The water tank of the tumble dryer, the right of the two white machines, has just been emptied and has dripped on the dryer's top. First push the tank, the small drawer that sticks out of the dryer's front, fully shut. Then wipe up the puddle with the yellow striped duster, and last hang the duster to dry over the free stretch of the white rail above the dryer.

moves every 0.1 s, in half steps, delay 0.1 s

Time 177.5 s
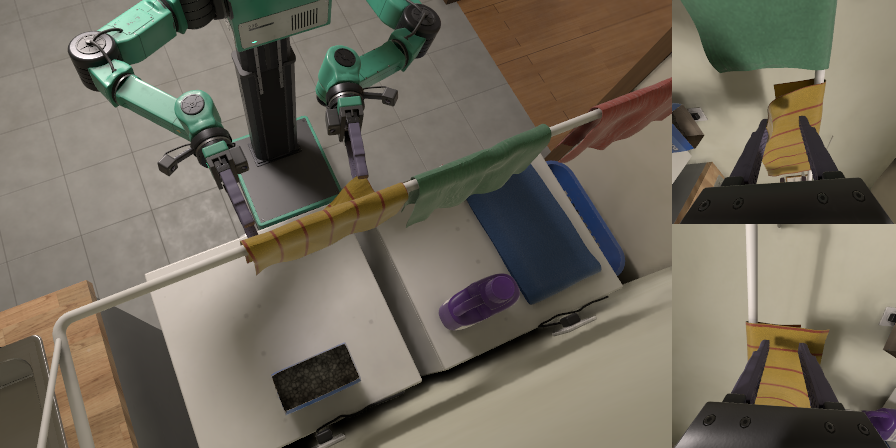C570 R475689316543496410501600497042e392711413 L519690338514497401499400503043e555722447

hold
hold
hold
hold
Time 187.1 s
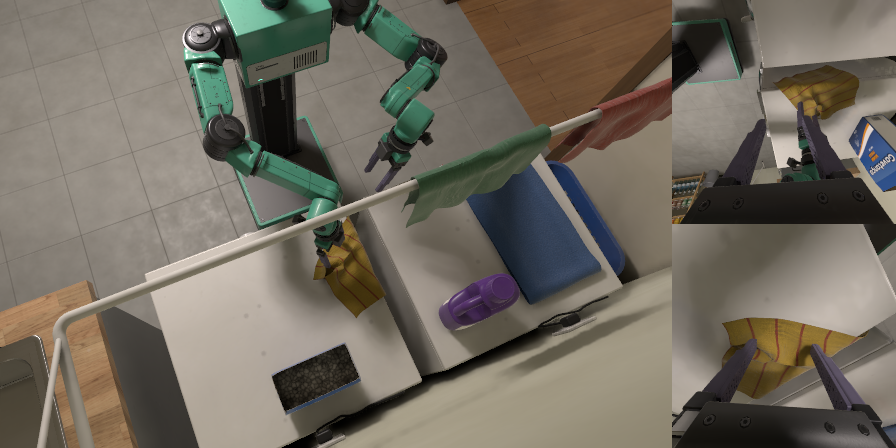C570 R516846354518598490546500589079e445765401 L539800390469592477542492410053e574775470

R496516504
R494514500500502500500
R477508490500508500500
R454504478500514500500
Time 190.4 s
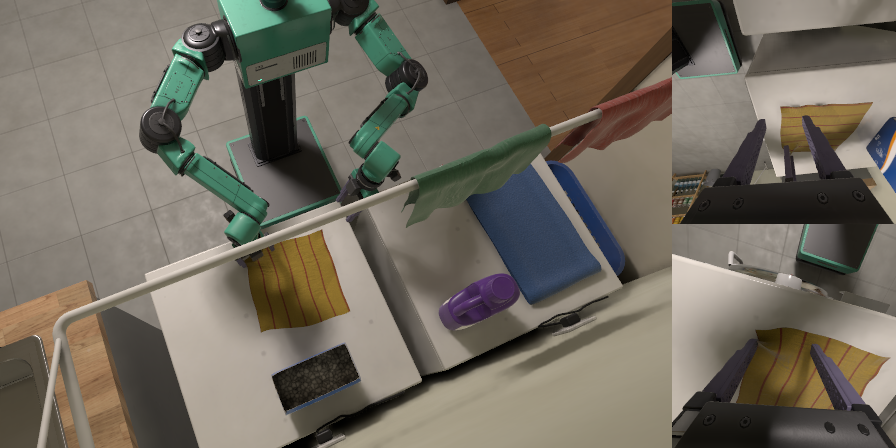C570 R461844350507600503576493564067e410759402 L518824374467593483540497408053e558783454

R500498504494410500493e508502497 L445564460502502502500
R500500502494410499500 L451556466
R502498502494410499493 L460548473500500500500
R500498504494410499500 L470542482
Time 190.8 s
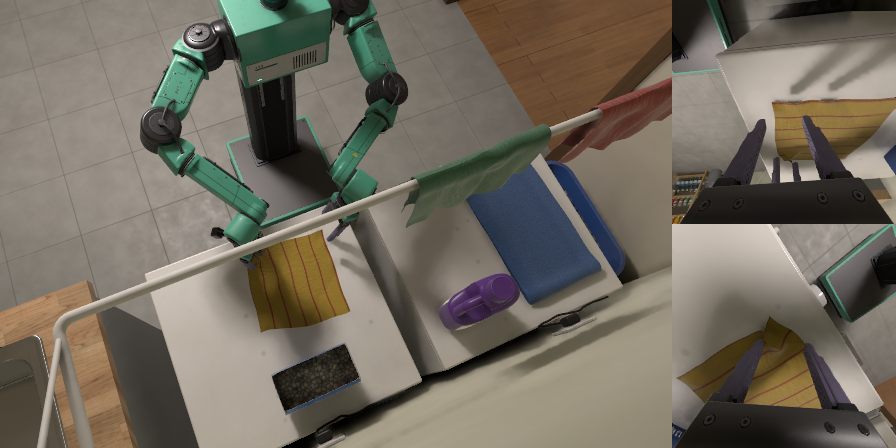C570 R461844350507600503519496598053e410760402 L506838366466593485539500408053e544784447

R500500504494414497500e504498498 L481536490
R500512504496436498500 L488532497
R502524504496462500500 L492528499
R502524502498484500500 L498524500
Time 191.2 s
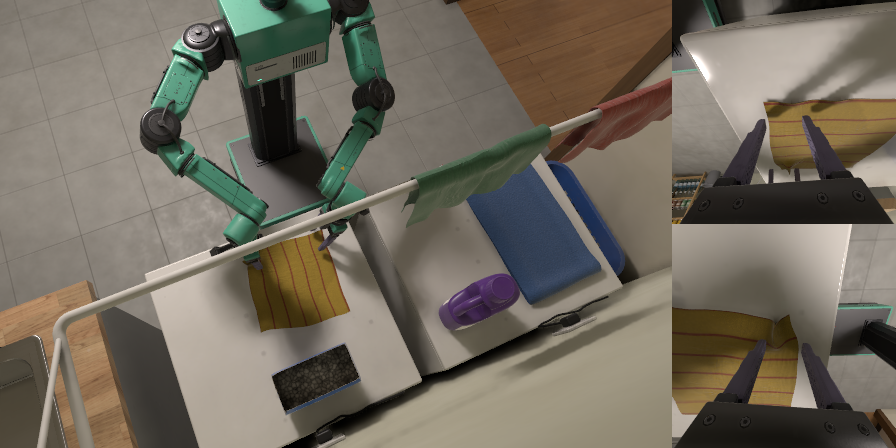C570 R461846350506600503465499594052e411761402 L502846363466593485539500408053e538785445

R500516502 L500518502
R500506504 L500510504500500500497
R500504504500500500500 L500510504500500500496
L502510504500500500490
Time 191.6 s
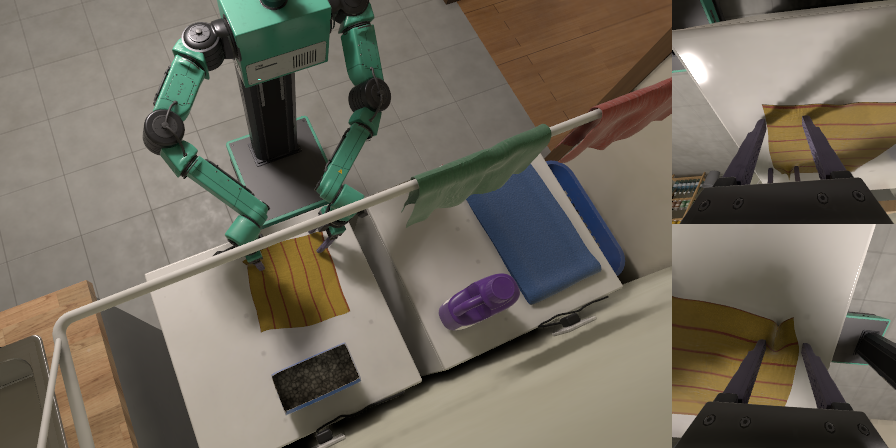C570 R461848350507600502461501592053e412762402 L502848363466593485539499408053e537785445

R500504502
L502510502500500500509
hold
hold
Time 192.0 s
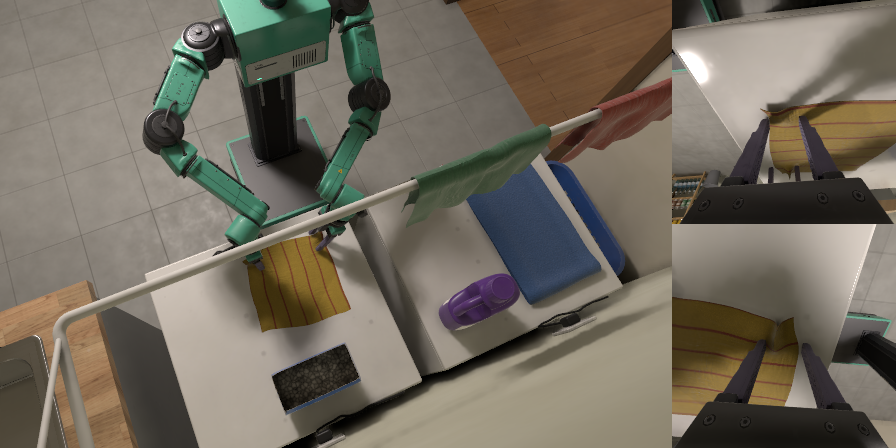C570 R461848350507600502461501592052e412762402 L502848363465593485539499408051e537785445

hold
R500504502502500500460 L502510504500498498490
R500504502502500500460 L502510504500498498490
R500506502502500502460 L502510504500500500490
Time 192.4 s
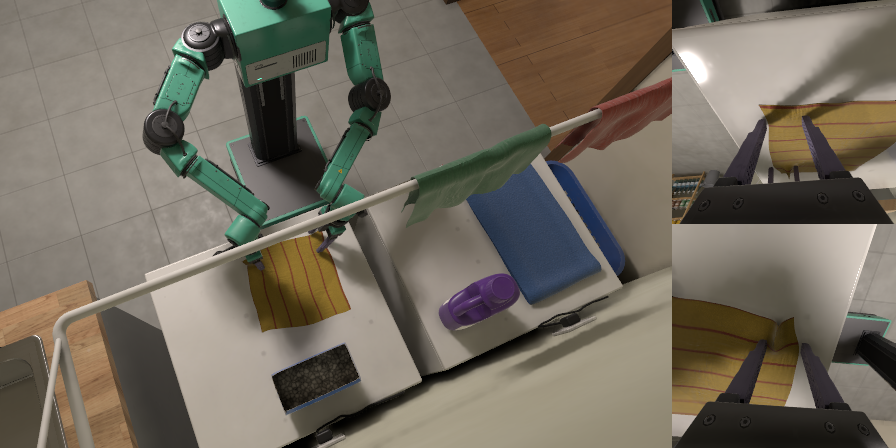C570 R461848350507600502461501592019e412762402 L502848363466593485539499408042e537785445

R498506504502502502490 L502508502500500500490
R498506504502502500494 L504508502500500500490
R498506504502500500495 L504508502500500498490
L502508502500500498490
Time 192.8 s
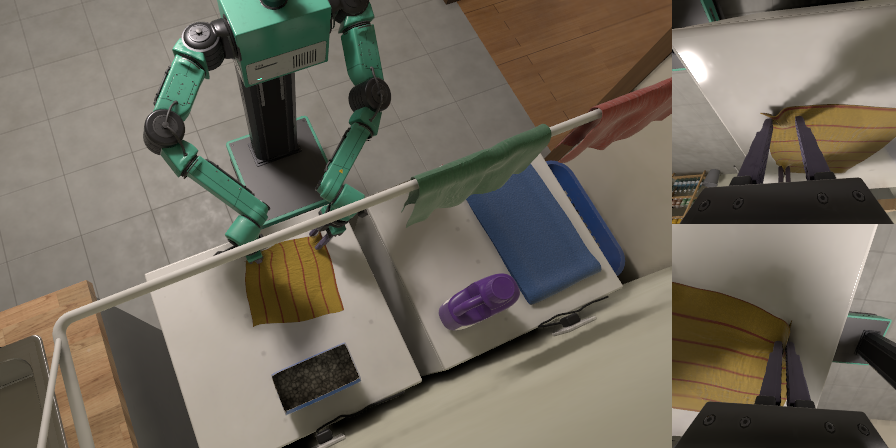C570 R461848350507600502461501592003e412762402 L502848363465592485539499408032e537785445

L502508502502500498490
L502508502502500500490
L502508502500500500490
L502508504500500500491
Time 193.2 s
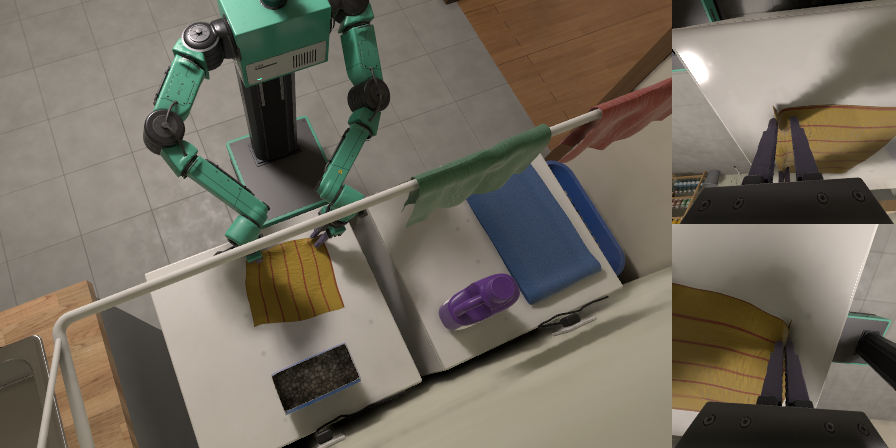C570 R461848350507600502460501592003e412762402 L502848363465593485539500408013e537785445

L502510504500500498493
hold
hold
R498506502
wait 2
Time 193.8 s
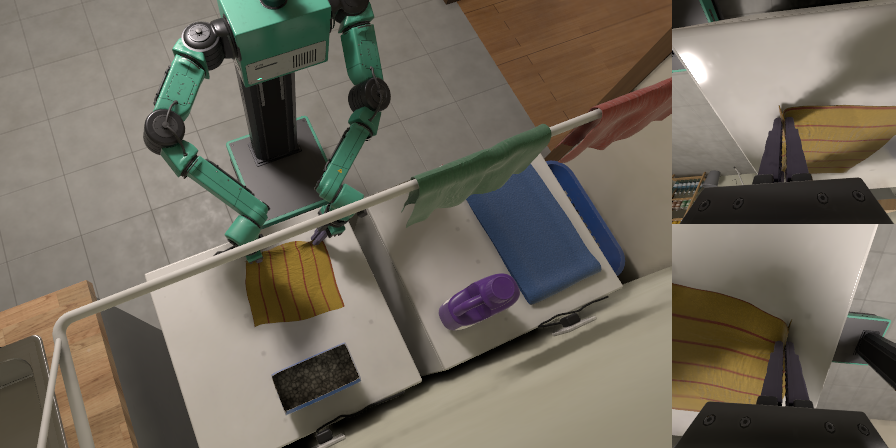C570 R461848350507600502460501592003e412762402 L501848363466593485539499408004e537785445

hold
hold
hold
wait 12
R498506502500502502500
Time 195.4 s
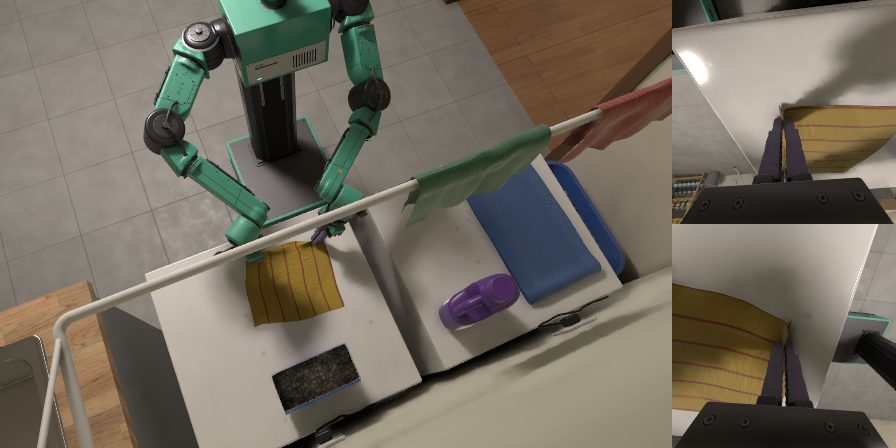C570 R461848350507600502460501592003e412762402 L501848363466593485539499408004e537785445

hold
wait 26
R498502502 L504506502
R498494502e502490500 L504496502e498484498
R498480502e502476500 L504482502e498470498
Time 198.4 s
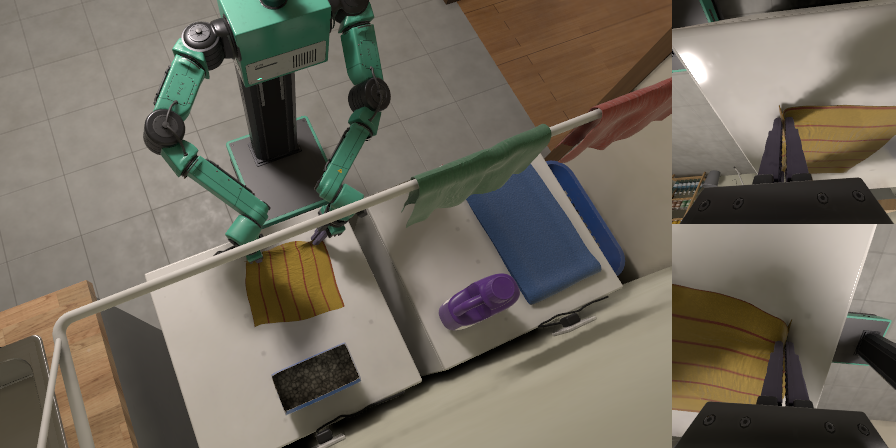C570 R461848350507600502461501592003e412761402 L502848363466593485539499408004e537784445

R498462502e502464500 L502464504500500500495e498460500
R499448506e502458500 L501450508e500456500
R501442508e502454500 L501442508e502452498
R500450506e504458498 L500450506e498454498
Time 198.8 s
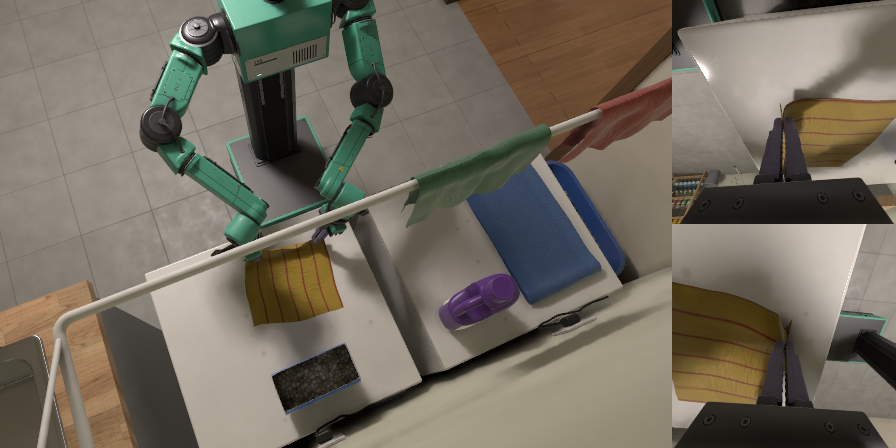C570 R461840350506600503461500592003e411752402 L502839363466593485539499408002e538775445

R500458502e508462497 L500458504e494456497
R502460500e508462497 L500460502e494458499
R502458502e506462498 L502458502e496458498
R500458504e506462498 L502458504e496458498
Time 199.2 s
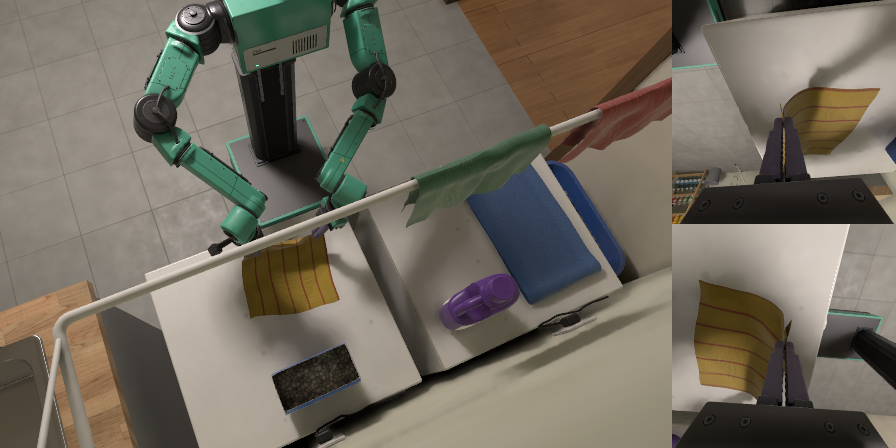C570 R461830350506600503461500592003e411743402 L502830363466593485539499408002e538766445

R500458504e506462498 L500458506e496458498
R500460504e506462498 L500460506e494458499
R500456504e506460498 L500456504e496456498
R500458504e506462498 L500458504e496458498
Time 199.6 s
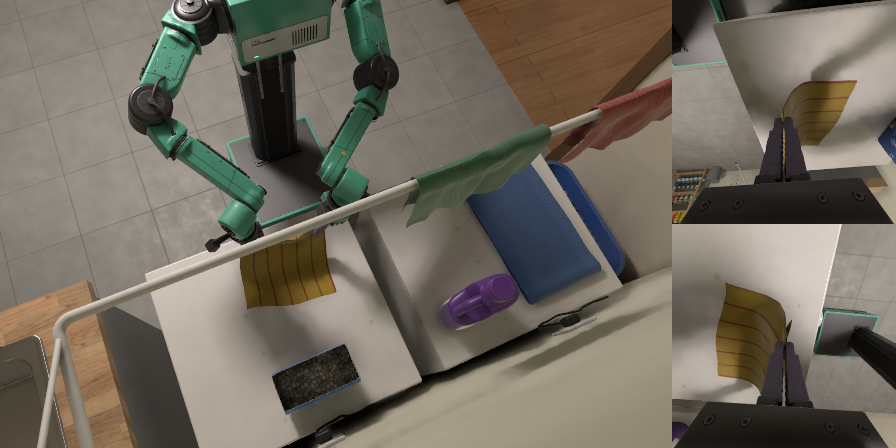C570 R461821350506600503461500592003e411734402 L502821363466593485539499408002e538757445

R500460502e506464498 L502460504e496458498
R500462502e508464497 L500462504e494460499
R502470504e510468497 L500468504e492462499
R502482504e510480497 L500482506e490472499
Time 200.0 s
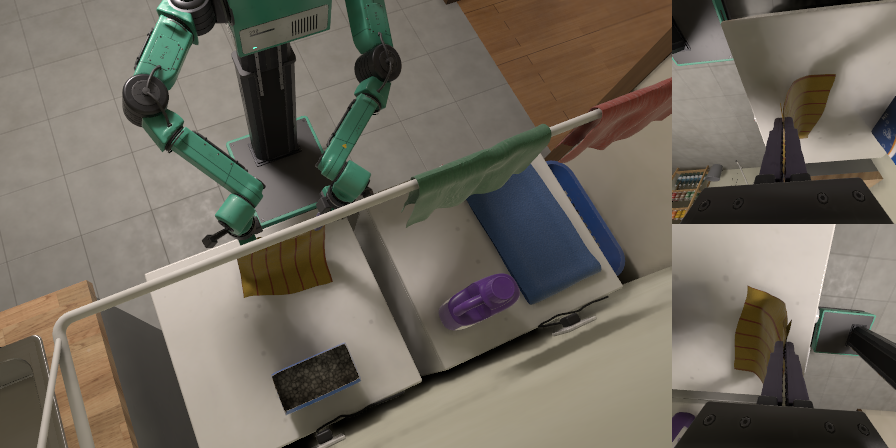C570 R461813350506600503461500592003e411726402 L502813363466593485539499408002e538749445

L502494506e492488499
Le496498498
hold
hold
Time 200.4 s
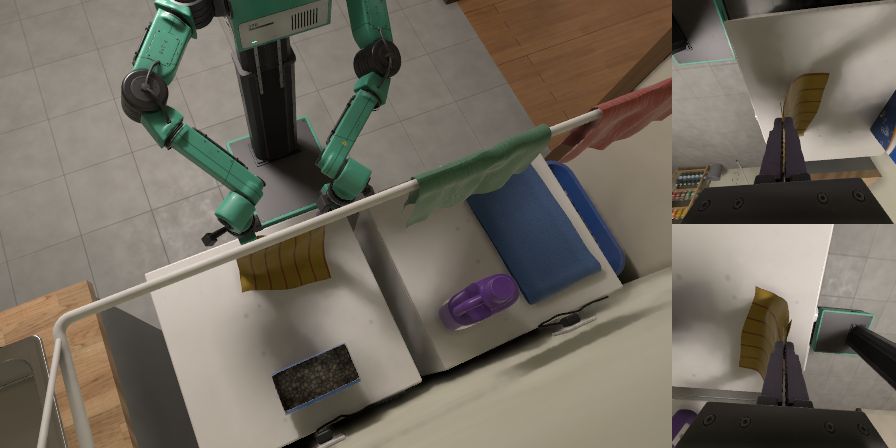C570 R461812350506600503461500592003e412725402 L502812363466593485539499408002e537748445

hold
R502466500494500497500 L502466504494498499500
R506434496488500495500 L504434504490498495500
R508414495483500493500 L506416505485500493500
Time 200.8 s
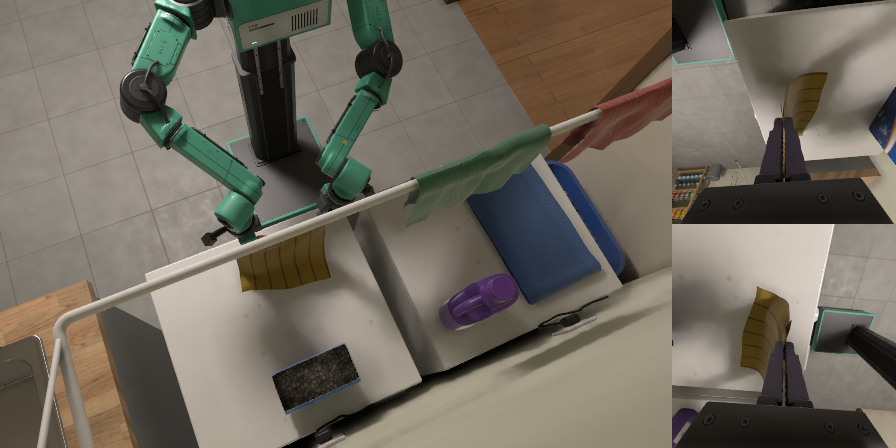C570 R461808349508600500461504592003e408722403 L502807363467593482539496408002e542748447

R508406495481500492500 L506408505481500492500
R509402493479500492500e469466517 L506404503479500490500
R513402491479500492500 L508404501479500490500
R515404493479500490500 L512406499479500490500
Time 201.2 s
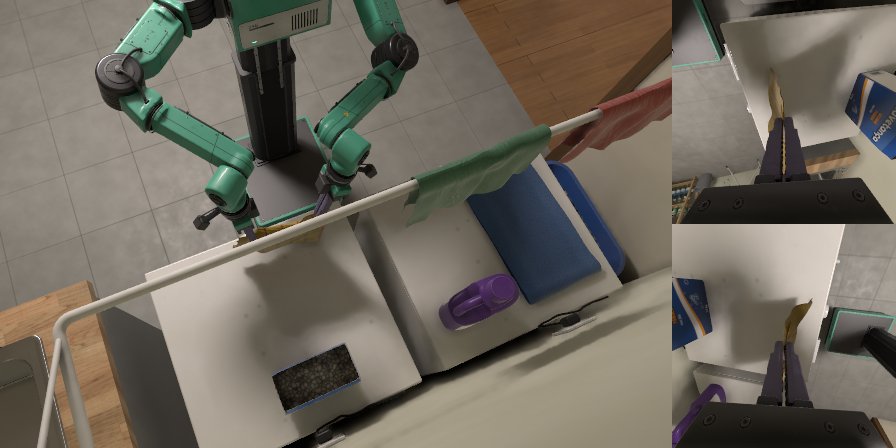C570 R463787347514598484462520590003e400715407 L503787363474591469539480410002e550745449

R514406495477500490500 L514406497477500490500
R516406495475500490500 L514406499475500488500e524468502
R518404497473500490500 L516404499475500486500
R518404500473500488500 L518406499475498486500
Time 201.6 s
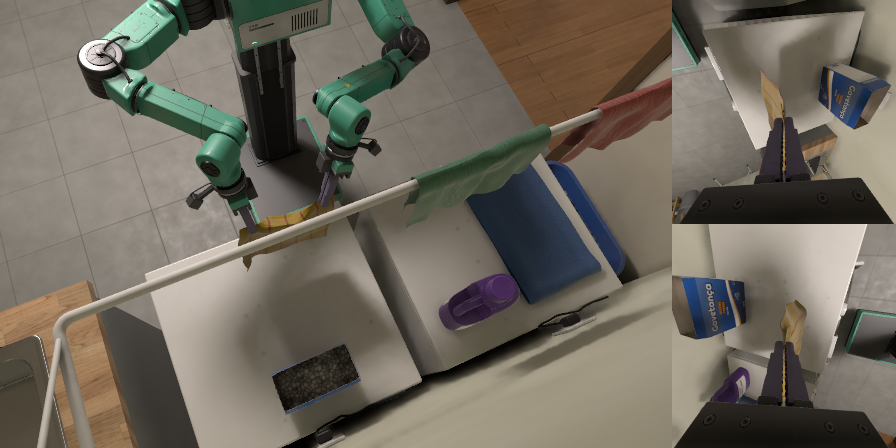C570 R466767345521592467464539585003e394713412 L506767362482586453536461415002e555738450

R518406500473500488500 L518408499473498486500
R520408498471500488500 L520408498473500486500
R520408496471500488500e491486511 L520408498473500486500
R520410498471500488500 L520408498471498486500
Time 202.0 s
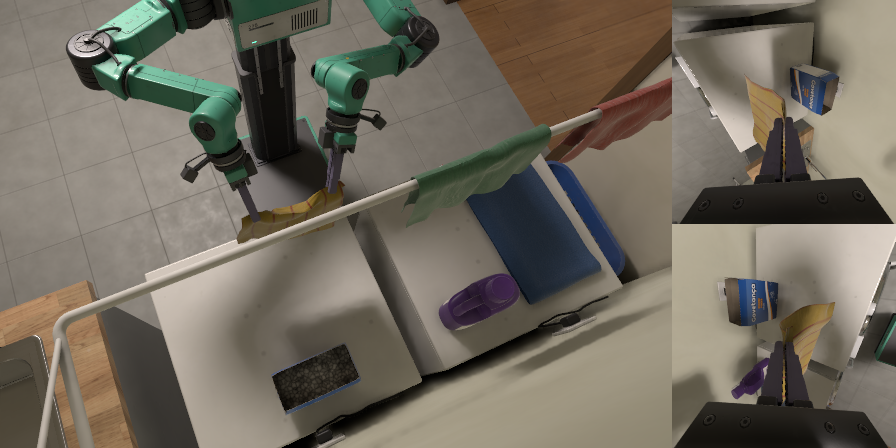C570 R470746344529581448469559575003e390711415 L510746361491577436532442425002e559733451

R520408498471500488500 L522408498471498486500
R520406500471498486500 L520408500471498486500
R520408498471498486500 L520408500471498486500
R520408498471500488500 L520406498473498486500
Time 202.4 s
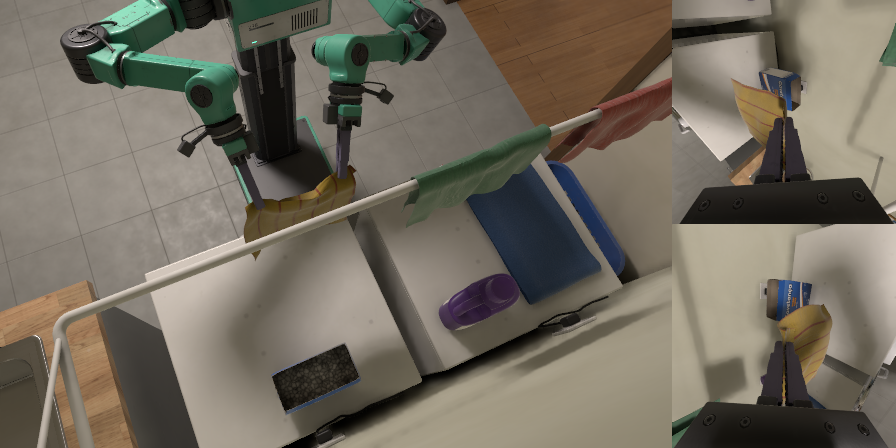C570 R474726343536564433475576559003e389709416 L514727360499561421526424440002e561727452

R520404498473500488500 L520406496473498486500
R520404498473500488500e508480499 L520406498471496486500
R520406498471500488500 L522406498471498488500
R520406500471500488500 L520406500473498488500
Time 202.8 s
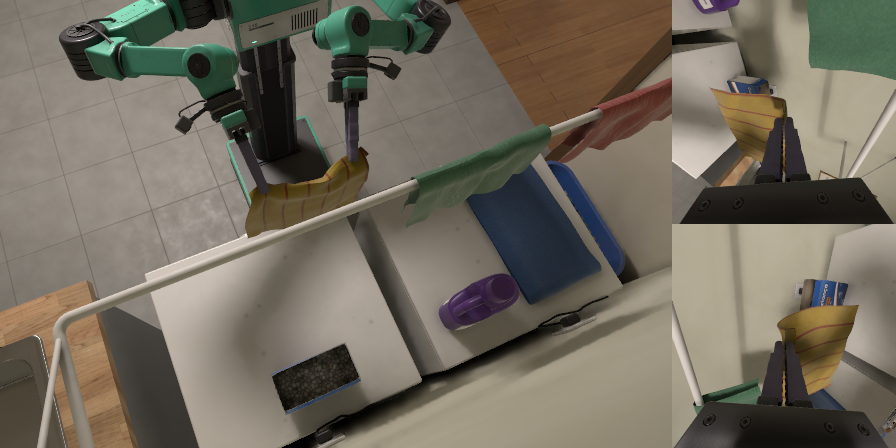C570 R478706342541546421482589542003e390706416 L518706359507544410518411458003e562722452

R520406498473500488500 L520406500475498488500
R520404498475500490500 L520404498475498488500
R520406498475500490500 L520404498473498490500
R520406498475500488500 L520406498473498490500
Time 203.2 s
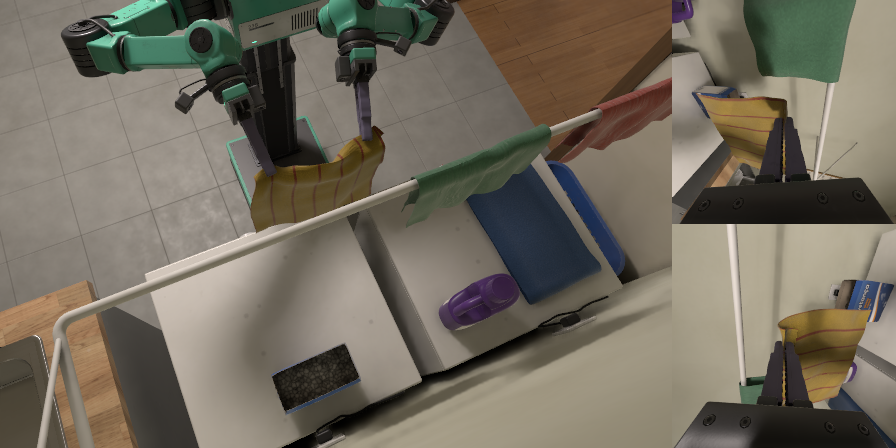C570 R483685341544526414490596524003e394703414 L523686358511526404510404475003e562716452

R520404500475500488500e521478492 L520406500475496490500e499470506
R520404500475500490500e524476494 L520404500475496490500
R518404500475500490500e527480492 L520406500475498488500
R518404500475500490500e529482490 L520406500475498488500
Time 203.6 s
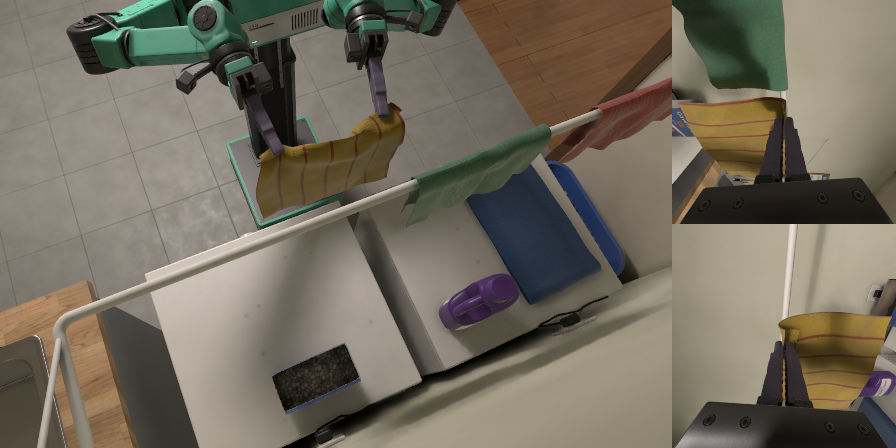C570 R487665340545507411497600507003e399698413 L527665357514507401503400494003e561709453

R520406500475500490500e531484489 L520404500473498490500
R520408498475500488500e535482491 L520406500473498490500
R520406498473500488500 L520408500475498490500
R518404500473500490500 L520406500475498490500
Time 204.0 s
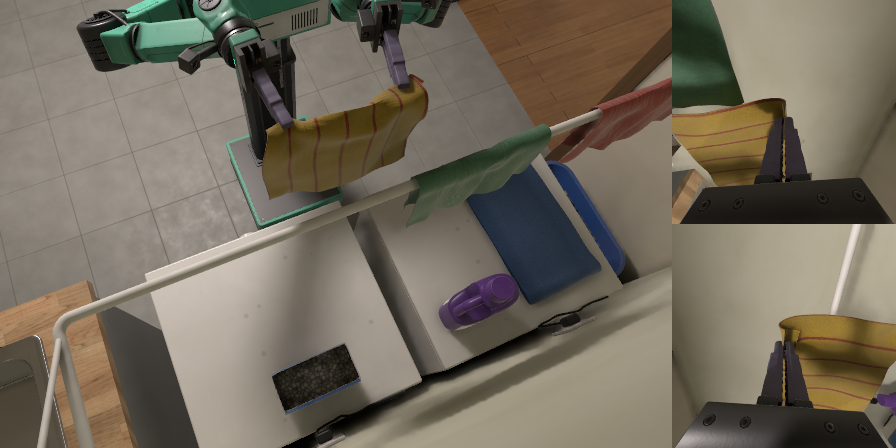C570 R491645339545487412505599489003e407693411 L531645356516487402495401512003e558703453

R516408501475500490500 L518408500475498490500
R514422503479500492500 L516422503479498492500
R512442503483500493500 L510442503484498495500
R504466504 L506468503490500497500
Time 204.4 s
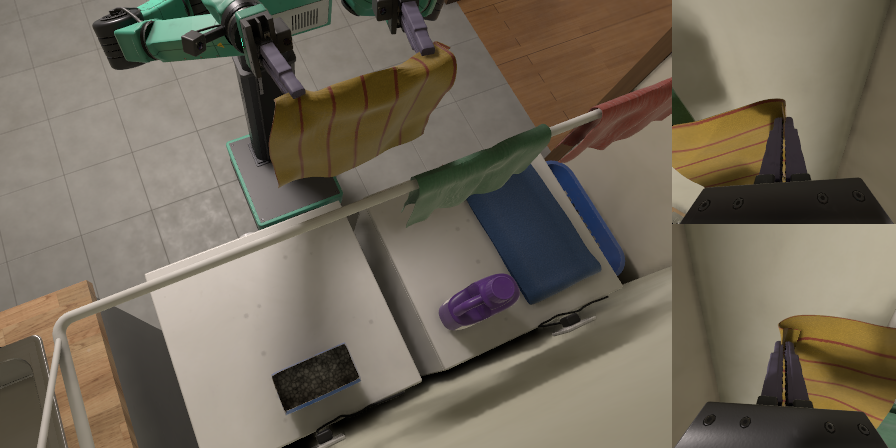C570 R495627338544471415511596473003e415690410 L535627355516472405488404527003e554698452

hold
R498498504498500498500
hold
hold
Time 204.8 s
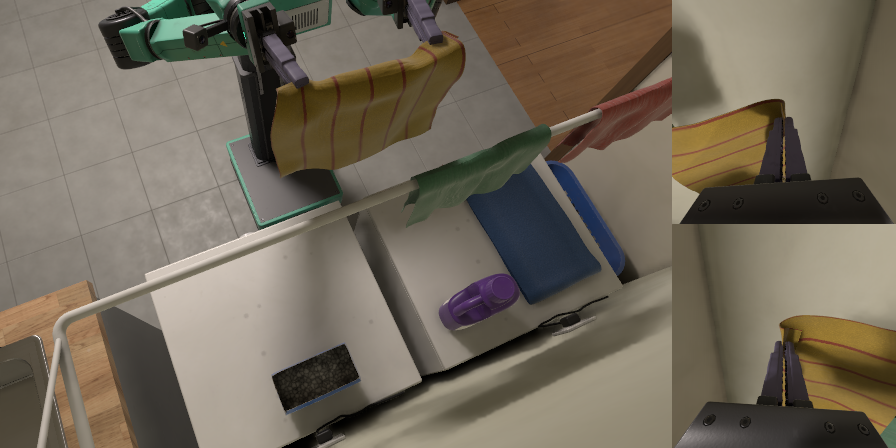C570 R495624338543468416513595470003e415690410 L536625355515469406487405530003e554698452

hold
hold
R502498506 L502498506
hold
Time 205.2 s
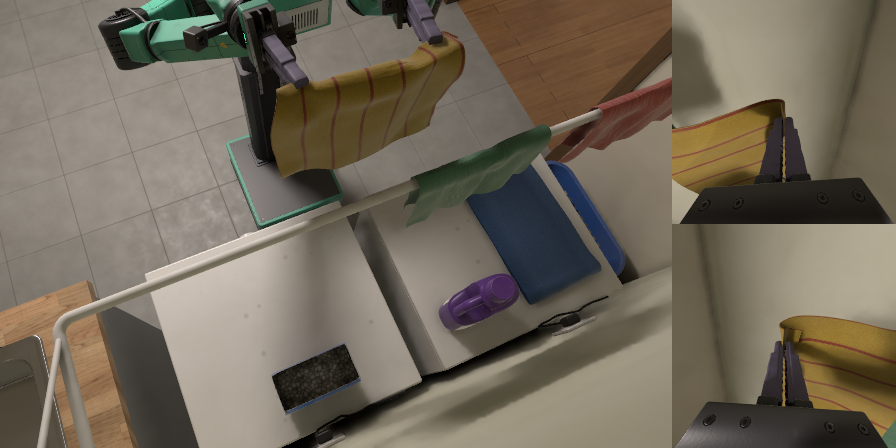C570 R495624338543467416513595470003e416690410 L536625355515469406487405530003e554698452

hold
hold
hold
hold
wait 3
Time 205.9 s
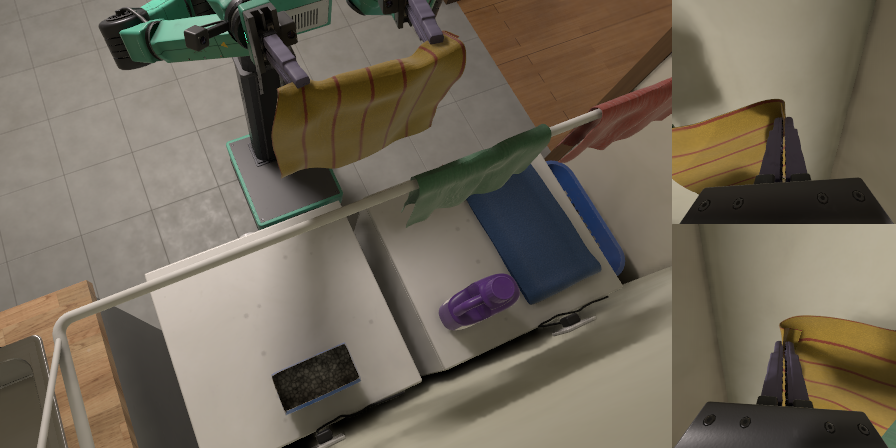C570 R495624338543467416513595470003e416690410 L536625355515469406487405530003e555698452

R519488482496500498500 L517488487494498499500
R537476461492500497500 L535476465490498497500
R548478444490500497500e574494492 L546478450490498497500
R549484440490498497500 L546484446490498499500
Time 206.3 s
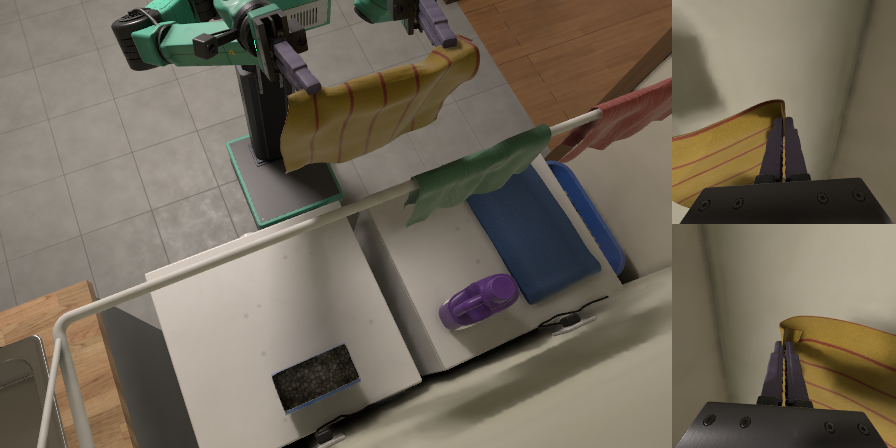C570 R501621331542463417514593466003e426689408 L542621349516464408485407534003e550697450

R541490442492498497500 L540490447492496499500
R532500445 L530498449494496499500
R516516452 L515516459
R503532462502500500500 L501532466502502500500
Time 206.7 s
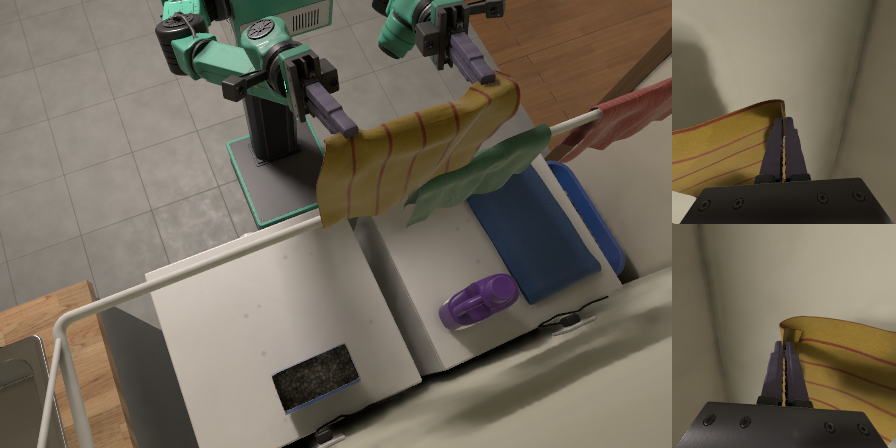C570 R509622317543460419516592463003e443691408 L549622336517460410484409537003e537694446

R491544467506502501500 L494544470506504501500
R484552471510504503500 L484552475510504503500e473514490
R470554478510506501500 L472558478510504503500
R460554483508504501500 L460556481510504501500
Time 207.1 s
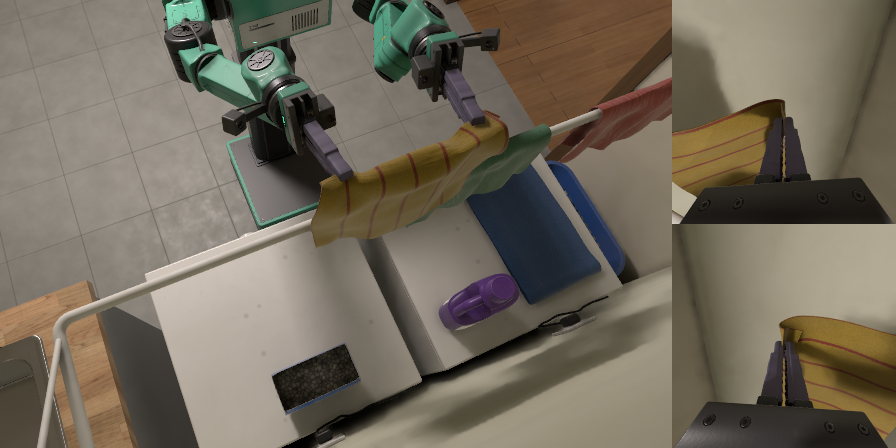C570 R506633310541466416514594468003e440695406 L546633328515466407487406532003e531697443

R449550486508504501500 L453550486508506501500
R443546491508504501500 L445548489508506501500
R441544495506504501500 L445546491508506501500
R442546497506504503500 L445546493506506501500
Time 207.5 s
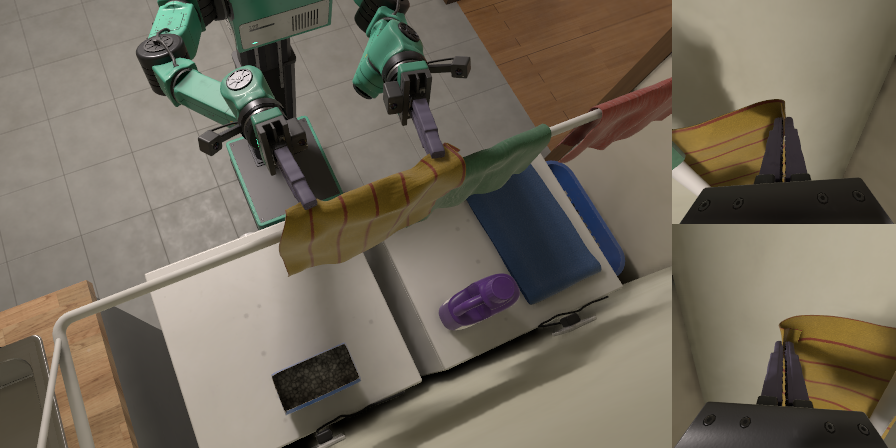C570 R495644306539471413512596473003e426700403 L535643324512472405489404526003e532703441

R448546504506502503500 L450548502506504501500
R457548512506500503500e444514505 L455548512506504501500
R466546523506498503500 L466546523506502501500
R470544531506496503500 L473546532506500501500
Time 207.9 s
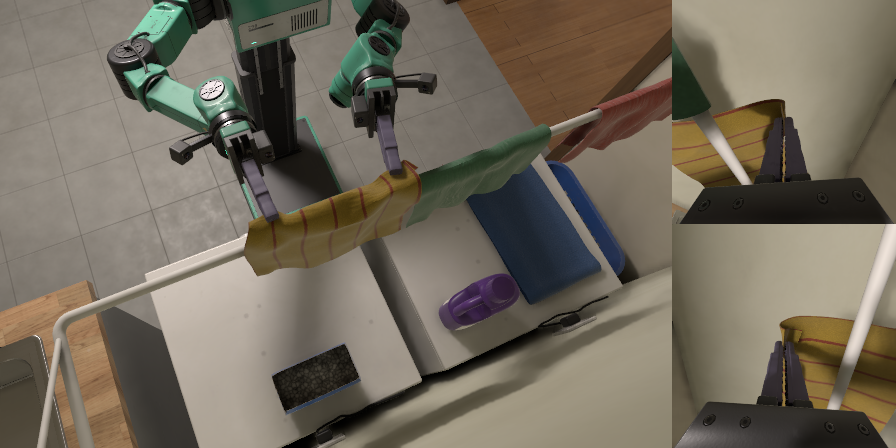C570 R484654308539476411509597478003e412704404 L524654325510477403491403522003e536711440

R478546530506496503500 L479548532506500503500
R484548525508496503500 L482550526508500503500
R491554517508496505500 L489554517510500503500
R497554508508498505500 L497556508510500505500
